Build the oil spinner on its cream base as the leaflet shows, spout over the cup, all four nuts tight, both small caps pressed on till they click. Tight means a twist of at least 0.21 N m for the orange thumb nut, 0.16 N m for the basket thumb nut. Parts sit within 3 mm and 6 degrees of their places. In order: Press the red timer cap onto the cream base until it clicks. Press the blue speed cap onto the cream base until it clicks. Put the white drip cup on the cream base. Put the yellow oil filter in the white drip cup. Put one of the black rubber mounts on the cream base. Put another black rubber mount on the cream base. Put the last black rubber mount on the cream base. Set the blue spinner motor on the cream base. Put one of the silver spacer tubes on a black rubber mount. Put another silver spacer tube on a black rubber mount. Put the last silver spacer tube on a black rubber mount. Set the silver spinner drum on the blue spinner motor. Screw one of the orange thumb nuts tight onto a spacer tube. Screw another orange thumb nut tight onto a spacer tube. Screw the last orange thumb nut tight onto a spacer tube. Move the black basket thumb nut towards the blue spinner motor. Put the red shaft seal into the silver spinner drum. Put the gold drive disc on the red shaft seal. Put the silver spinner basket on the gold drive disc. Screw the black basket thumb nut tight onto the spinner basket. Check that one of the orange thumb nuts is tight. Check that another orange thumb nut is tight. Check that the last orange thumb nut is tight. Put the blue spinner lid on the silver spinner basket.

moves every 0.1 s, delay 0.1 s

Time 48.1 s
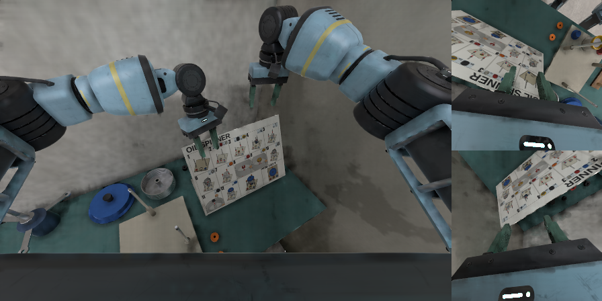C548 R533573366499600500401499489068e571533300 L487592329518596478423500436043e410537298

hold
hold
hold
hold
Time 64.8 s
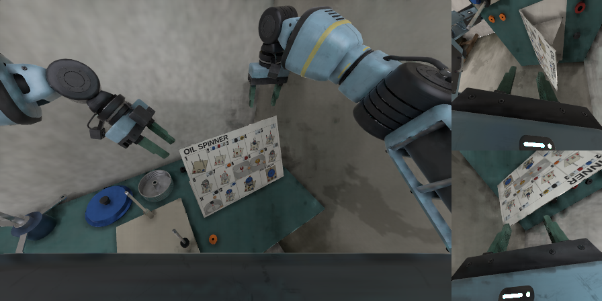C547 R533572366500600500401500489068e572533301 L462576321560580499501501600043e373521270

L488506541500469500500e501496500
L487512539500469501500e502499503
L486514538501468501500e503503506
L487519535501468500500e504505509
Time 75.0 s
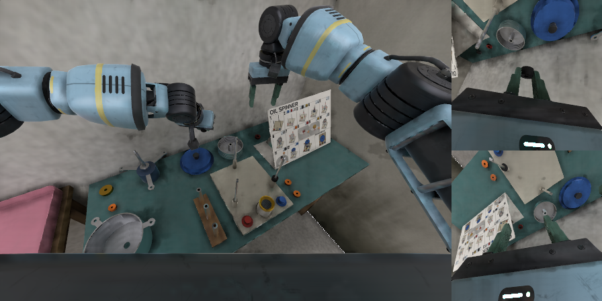C547 R533572366500600500401500489068e572533301 L483591359511580559402500519023e406527297

L555505501500506500500e542505512
L550509501500506499500e540509510
L542510502501505499500e535509507
L528514501501504500500
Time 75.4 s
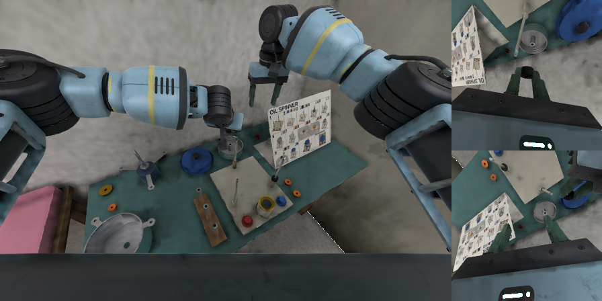C547 R533572366500600500401500489068e572533301 L506594360517580557404500528023e425529302

L514513501
L504510500500501499500
L500505500
hold
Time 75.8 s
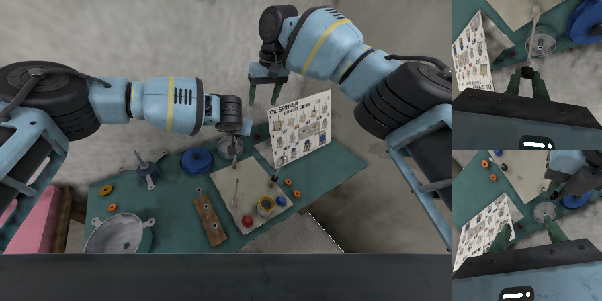C547 R533572366500600500401500489068e572533301 L512599360519580557405500531023e432533303

hold
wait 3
L500500501
hold
hold
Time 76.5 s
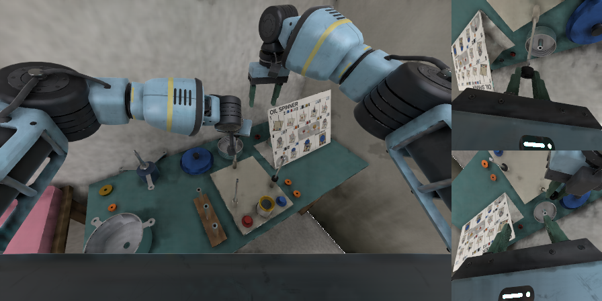C547 R533572366500600500401500489068e572533301 L512599360519580557405500531023e432533303

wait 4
L500501500
L500503499500500501500
L499504498
L499504499
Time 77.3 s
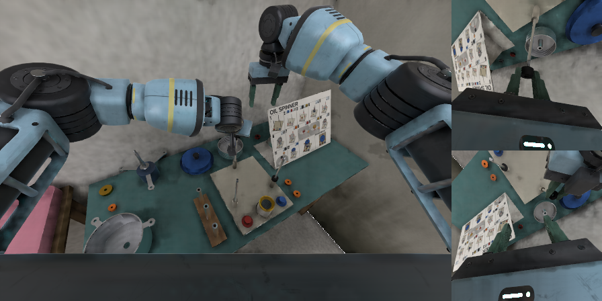C547 R533572366500600500401500489068e572533301 L512600360518580557405499531023e432534303

L500504500
L500504500
L500504500
L500504501
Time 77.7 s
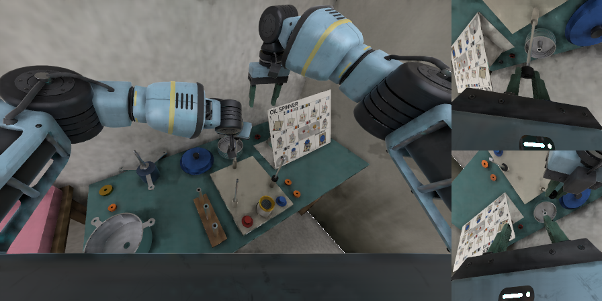C547 R533572366500600500401500489068e572533301 L512601359518580557405499531023e432535304

L500504501
L500505500
L500504499
hold
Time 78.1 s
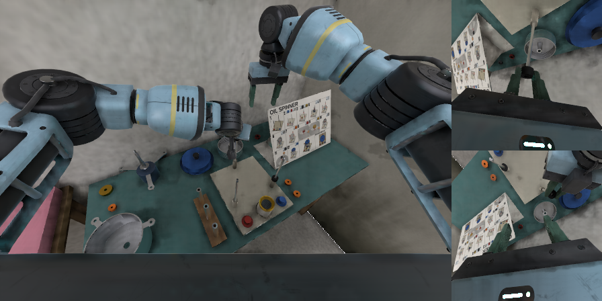C547 R533572366500600500401500489068e572533301 L512603360518580557405499531023e432536304

hold
hold
L500508500
L500517500
L500525500e505512501
